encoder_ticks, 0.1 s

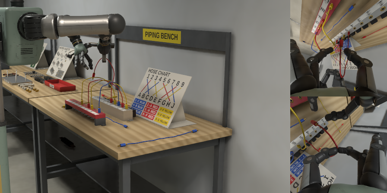R joints 93 33 -93 110 -38 -6 97, 561 91 336, 29 71 -64, 24 59 77, 0, tips 0 -11 129, 23 89 140, 0 4 131, -23 78 145. L joints 82 61 -77 125 -65 1 11, 488 142 277, 22 -48 -85, 81 58 -12, 27, tips 0 23 145, 23 -102 129, 0 -22 147, -23 -102 129. Torso joints 876. Base. Camera -489 -2064 608, 52 83 -21, 85 -53 0
3105,2424,993,3297,1611,1984,3153,0,0,-11,129,23,89,140,0,4,131,-23,78,145,2979,2743,1168,3473,1307,2058,2175,27,0,23,145,23,-102,129,0,-22,147,-23,-102,129,876,0,0,2048

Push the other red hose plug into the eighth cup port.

3105,2424,993,3297,1611,1984,3153,0,0,-6,126,23,89,140,0,-2,127,-23,78,145,2979,2743,1168,3473,1307,2058,2175,27,0,23,145,23,-103,129,0,-22,147,-23,-102,129,876,0,0,2048
